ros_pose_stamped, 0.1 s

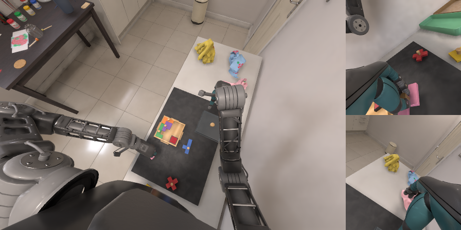R 527 -54 310, 0 0 -100, 100 0 0, 96, tips 15 -12 123, 21 106 124, 4 106 125, -13 107 122. L 152 146 96, 0 -5 -100, 3 100 -5, 7, tips 15 -35 125, 24 -57 126, 6 -57 126, -10 -41 60. Camera 207 21 824, 28 13 -95, 41 -91 0
right_pose: {position: {x: 0.5270, y: -0.0545, z: 0.3103}, orientation: {x: -0.707, y: -0.707, z: 0.000, w: 0.000}}
right_gripper: {position: 0.0960}
right_thumb: {thumb_x: 0.0149, thumb_y: -0.0120, thumb_z: 0.1231}
right_index: {index_x: 0.0211, index_y: 0.1056, index_z: 0.1242}
right_middle: {middle_x: 0.0039, middle_y: 0.1063, middle_z: 0.1253}
right_ring: {ring_x: -0.0126, ring_y: 0.1067, ring_z: 0.1216}
left_pose: {position: {x: 0.1520, y: 0.1460, z: 0.0958}, orientation: {x: 0.015, y: 1.000, z: -0.025, w: 0.000}}
left_gripper: {position: 0.0066}
left_thumb: {thumb_x: 0.0153, thumb_y: -0.0354, thumb_z: 0.1246}
left_index: {index_x: 0.0236, index_y: -0.0569, index_z: 0.1258}
left_middle: {middle_x: 0.0061, middle_y: -0.0571, middle_z: 0.1258}
left_ring: {ring_x: -0.0103, ring_y: -0.0412, ring_z: 0.0601}

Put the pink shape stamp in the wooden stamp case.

right_pose: {position: {x: 0.5272, y: -0.0547, z: 0.3106}, orientation: {x: -0.707, y: -0.707, z: 0.000, w: 0.000}}
left_pose: {position: {x: 0.1894, y: 0.1362, z: 0.1082}, orientation: {x: -0.038, y: 0.999, z: -0.025, w: 0.002}}
left_gripper: {position: 0.0000}
left_thumb: {thumb_x: 0.0157, thumb_y: -0.0416, thumb_z: 0.1229}
left_index: {index_x: 0.0232, index_y: -0.0545, index_z: 0.1244}
left_middle: {middle_x: 0.0058, middle_y: -0.0537, middle_z: 0.1243}
left_ring: {ring_x: -0.0103, ring_y: -0.0407, ring_z: 0.0603}
